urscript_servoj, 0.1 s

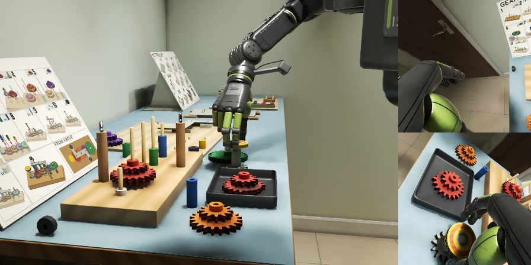R joints 82 111 -118 129 96 -30 -44, 246 -352 891, 0 0 -100, 68 73 0, 65, tips 15 7 124, 24 87 125, 6 87 125, -10 41 66, -22 39 59. L joints 107 6 -62 95 71 -116 80, 424 -45 1273, 0 0 -100, -100 0 0, 96, tips 15 12 123, 21 -106 124, 4 -106 125, -13 -107 122, -28 -104 102. Torso joints 472. Base. Camera 665 493 1108, -35 -91 -20, -93 36 0
servoj([1.4384, 1.9333, -2.0649, 2.2588, 1.6820, -0.5183, -0.7741]) # right
rq_move(82) # right
set_thumb([0.015, 0.007, 0.124]) # right
set_index([0.024, 0.087, 0.125]) # right
set_middle([0.006, 0.087, 0.125]) # right
set_ring([-0.010, 0.041, 0.066]) # right
set_little([-0.022, 0.039, 0.059]) # right
servoj([1.8713, 0.0962, -1.0887, 1.6596, 1.2323, -2.0217, 1.4004]) # left
rq_move(0) # left
set_thumb([0.015, 0.012, 0.123]) # left
set_index([0.021, -0.106, 0.124]) # left
set_middle([0.004, -0.106, 0.125]) # left
set_ring([-0.013, -0.107, 0.122]) # left
set_little([-0.028, -0.104, 0.102]) # left
set_torso([0.472])
set_base([0.000, 0.000, 0.0000])

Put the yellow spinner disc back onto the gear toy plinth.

rq_move(130) # right
set_thumb([0.015, 0.014, 0.124]) # right
set_index([0.024, 0.078, 0.125]) # right
set_middle([0.006, 0.078, 0.125]) # right
set_ring([-0.010, 0.040, 0.065]) # right
